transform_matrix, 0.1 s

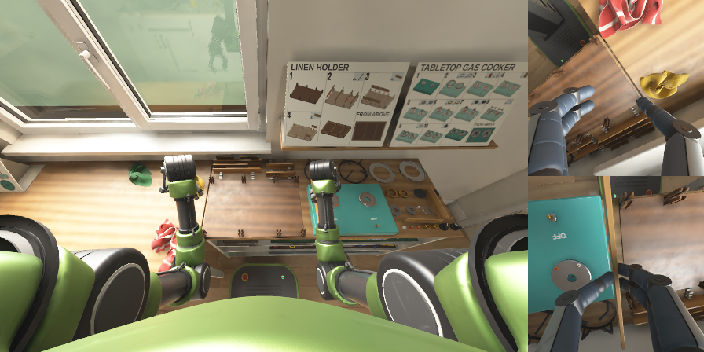R 439 -242 951, 0 13 -99, 0 99 13, 0, tips 0 -9 144, 12 7 146, -12 7 146. L 435 298 1047, 0 0 -100, 65 76 0, 60, tips 0 39 145, 12 -38 146, -12 -38 146. Base. Head 0 58. Camera 102 4 1689, 53 0 -85, 0 -100 0
right matrix: -1.000 0.003 -0.004 0.439 0.002 0.992 0.128 -0.242 0.005 0.128 -0.992 0.951; gripper: 0.000; thumb: 0.000 -0.009 0.144; index: 0.012 0.007 0.146; middle: -0.012 0.007 0.146
left matrix: -0.763 0.646 0.001 0.435 0.646 0.763 0.003 0.298 0.001 0.003 -1.000 1.047; gripper: 0.060; thumb: 0.000 0.039 0.145; index: 0.012 -0.038 0.146; middle: -0.012 -0.038 0.146
base: 0.000 0.000 0.000
head: -0.001 1.013

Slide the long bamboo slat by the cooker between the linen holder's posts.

right matrix: -1.000 0.003 -0.004 0.439 0.002 0.991 0.130 -0.243 0.004 0.130 -0.991 0.951; thumb: 0.000 0.015 0.131; index: 0.012 -0.016 0.133; middle: -0.012 -0.018 0.131
left matrix: -0.763 0.646 0.001 0.435 0.646 0.763 0.005 0.297 0.003 0.005 -1.000 1.047
base: 0.001 0.028 0.007
